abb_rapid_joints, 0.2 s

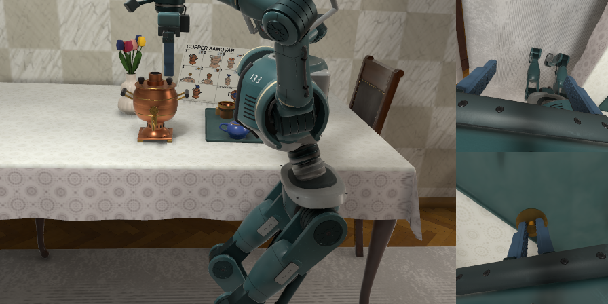R joints 58 144 -106 96 -64 55 -111, -48 -656 867, 0 -1 -100, 78 -63 0, 15. L joints -13 143 46 95 145 -101 40, 352 224 1230, 0 0 -100, 0 -100 0, 110. Torso joints 342. Base. Camera 334 1353 1466, -11 -92 -37, -99 9 5
T_ROB_R: MoveAbsJ [58.1,144.0,-105.8,95.9,-63.6,54.9,-111.4], vmax, fine, tool0;
T_ROB_R: g_MoveTo 14.9;
T_ROB_L: MoveAbsJ [-12.8,143.5,46.0,95.3,145.0,-100.9,40.0], vmax, fine, tool0;
T_ROB_L: g_MoveTo 110.0;
Set_torso [342.0];
Set_base [0.0,0.0,0.0];

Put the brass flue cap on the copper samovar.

T_ROB_R: MoveAbsJ [54.0,145.6,-98.5,99.8,-61.6,58.3,-108.9], vmax, fine, tool0;
T_ROB_R: g_MoveTo 9.9;
Set_base [0.1,0.1,0.0];
